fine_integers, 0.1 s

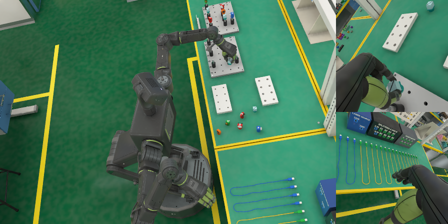R 317 -401 332, 0 0 -100, 94 -34 0, 96, tips 15 -12 123, 21 106 124, 4 106 125, -13 107 122, -28 104 102. L 379 523 103, 1 0 -100, -95 32 -1, 7, tips 15 -30 124, 16 -60 126, 6 -45 63, -10 -42 56, -22 -41 51. Camera 519 -871 1750, -24 51 -83, 97 15 -19
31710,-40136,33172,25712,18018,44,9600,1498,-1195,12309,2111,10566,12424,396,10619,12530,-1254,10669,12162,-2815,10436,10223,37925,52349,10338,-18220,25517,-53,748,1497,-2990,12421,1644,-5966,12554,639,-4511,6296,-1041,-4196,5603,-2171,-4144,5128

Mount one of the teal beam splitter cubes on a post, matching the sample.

31685,-40133,33207,25710,18021,53,9600,1493,-1193,12310,2112,10562,12425,393,10616,12531,-1256,10666,12164,-2816,10434,10224,34104,55992,11306,-20466,23831,-1,0,1673,-4393,12039,1812,-4702,12112,633,-4463,6318,-1001,-4155,5651,-2126,-4140,5122
